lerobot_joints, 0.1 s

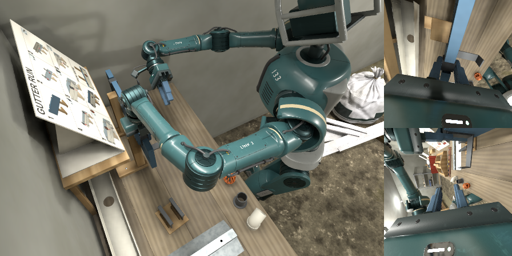R joints 77 0 -66 46 -49 91 -5, 470 120 299, -58 71 -39, 41 -16 -90, 30. L joints 108 49 -106 89 -79 88 -7, 508 280 256, 0 0 -100, -71 -71 0, 28. Torso joints 415. Base. Camera 202 747 1043, 16 -57 -80, -96 -28 0
{"right_j1.pos": 77.4, "right_j2.pos": 0.4, "right_j3.pos": -66.2, "right_j4.pos": 46.4, "right_j5.pos": -49.0, "right_j6.pos": 90.6, "right_j7.pos": -4.6, "right_grip.pos": 27, "left_j1.pos": 107.8, "left_j2.pos": 48.9, "left_j3.pos": -106.0, "left_j4.pos": 89.0, "left_j5.pos": -78.6, "left_j6.pos": 87.8, "left_j7.pos": -6.9, "left_grip.pos": 25, "t1.pos": 415.2, "forward.pos": 0.0, "left.pos": 0.0, "turn_left.pos": 0.0}

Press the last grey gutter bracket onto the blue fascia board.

{"right_j1.pos": 77.3, "right_j2.pos": 0.4, "right_j3.pos": -66.3, "right_j4.pos": 46.4, "right_j5.pos": -49.0, "right_j6.pos": 90.5, "right_j7.pos": -4.7, "right_grip.pos": 27, "left_j1.pos": 107.9, "left_j2.pos": 48.8, "left_j3.pos": -106.1, "left_j4.pos": 89.0, "left_j5.pos": -79.0, "left_j6.pos": 88.0, "left_j7.pos": -6.7, "left_grip.pos": 42, "t1.pos": 415.4, "forward.pos": 0.0, "left.pos": 0.0, "turn_left.pos": 0.0}
